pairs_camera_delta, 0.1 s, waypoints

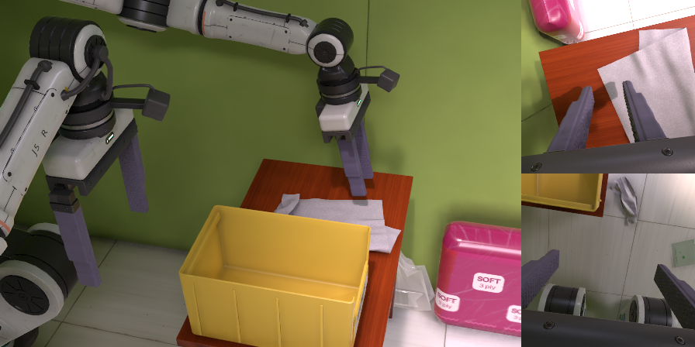R -182 80 845, 6 80 59, -28 58 -76, 128. L 174 11 1165, 26 82 51, -35 58 -74, 40. Camera 1107, -6 -80 -59

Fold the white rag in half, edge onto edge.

R: position x=+0 y=+1 z=+1 | L: position x=+11 y=+1 z=+2 rotation rx=-2.0 ry=-6.8 rz=-5.8
